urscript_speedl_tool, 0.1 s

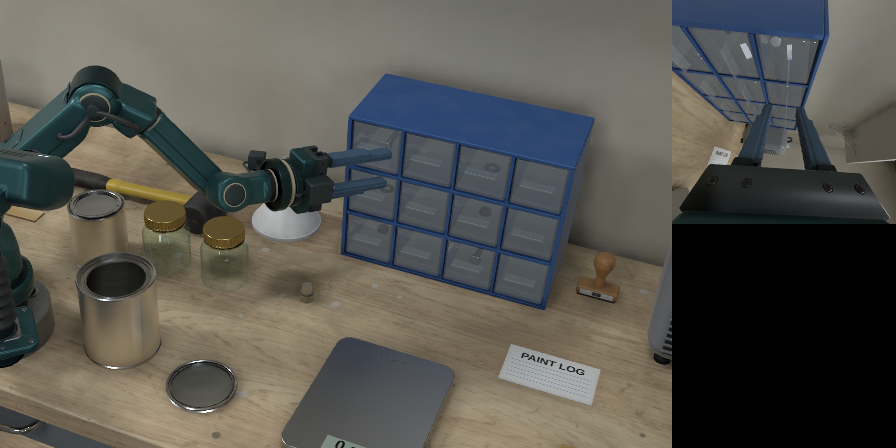R 90 689 1146, 86 11 49, 9 -99 6, 34. Camera 1782, 2 57 82, 100 -4 0

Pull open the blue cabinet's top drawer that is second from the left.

speedl(in_tool([-0.004, -0.003, 0.023, -0.11, 0.06, 0.03]), a=5)
rq_move(159)
